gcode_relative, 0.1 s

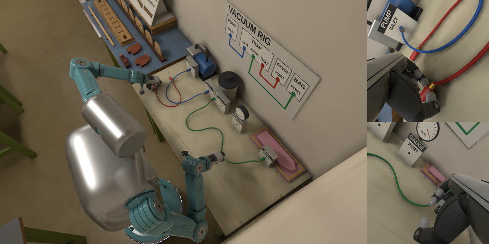R 432 -127 93, 12 0 -99, 99 2 12, 14, tips 17 26 106, 17 68 108, 6 43 74. L 392 520 0, 0 21 -98, -100 -1 0, 4, tips 18 -33 107, 18 -59 109, 6 -44 67. Base. Camera 172 -425 1179, 19 46 -87, 88 -48 -6

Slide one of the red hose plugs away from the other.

T1 G91 G1 X0.0 Y0.0 Z0.0 A0.0 B0.0 C0.0 S13.9
T2 G91 G1 X0.0 Y0.0 Z0.0 A0.0 B0.0 C0.0 S0.5
T2 M100 (index) -0.2 -1.0 0.3
